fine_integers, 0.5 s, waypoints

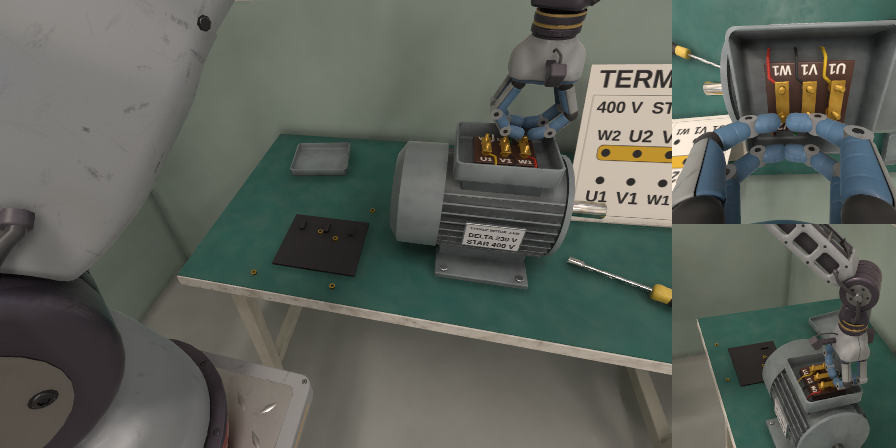R 804 -355 229, 0 0 -100, 0 100 0, 4, tips 18 -10 131, 18 10 130, -18 7 129, -18 -6 129. Base. Camera 225 -214 535, 70 23 -68, 25 -96 -7
80369,-35510,22871,-47,-31407,22,439,1843,-1040,13058,1842,999,13035,-1842,656,12925,-1842,-573,12933,0,0,0

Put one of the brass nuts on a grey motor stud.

80274,-36051,22770,-5083,-30990,20,0,1843,-728,12918,1842,416,12656,-1842,288,12748,-1842,-237,12749,-20,0,0
